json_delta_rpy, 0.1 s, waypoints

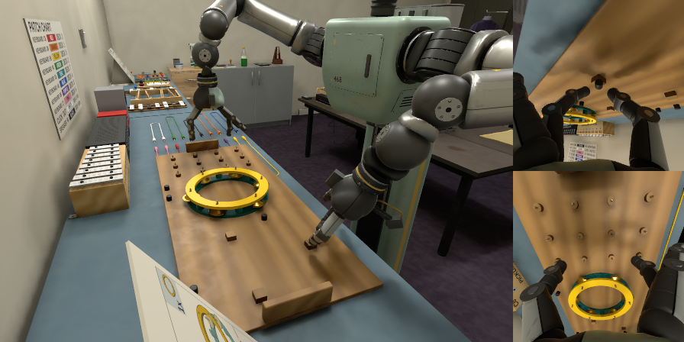R 506 -191 938, 0 0 -100, -100 9 0, 100, tips 0 -60 145, 23 100 131, 0 58 147, -23 103 129. L 446 303 872, 29 -39 -88, 80 60 -1, 26, tips 0 23 145, 23 -102 129, 0 -21 146, -23 -102 129. Base. Camera 769 685 1239, -39 -81 -43, -90 44 0

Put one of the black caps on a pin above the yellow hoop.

{"right": {"position": {"x": 0.1, "y": -0.9, "z": -0.2}, "rotation": {"roll": 0.0, "pitch": 0.0, "yaw": -0.6}, "thumb": {"thumb_x": 0.0, "thumb_y": -0.4, "thumb_z": -0.1}, "index": {"index_x": 0.0, "index_y": 3.1, "index_z": -3.0}, "middle": {"middle_x": 0.0, "middle_y": 0.4, "middle_z": -0.1}, "ring": {"ring_x": 0.0, "ring_y": -0.1, "ring_z": 0.1}}, "left": {"position": {"x": 0.1, "y": -0.5, "z": -2.0}, "rotation": {"roll": -1.0, "pitch": 0.3, "yaw": 3.2}, "thumb": {"thumb_x": 0.0, "thumb_y": 0.3, "thumb_z": 0.1}, "index": {"index_x": 0.0, "index_y": 0.2, "index_z": 0.3}, "middle": {"middle_x": 0.0, "middle_y": -0.9, "middle_z": -0.1}, "ring": {"ring_x": 0.0, "ring_y": -0.1, "ring_z": 0.2}}}
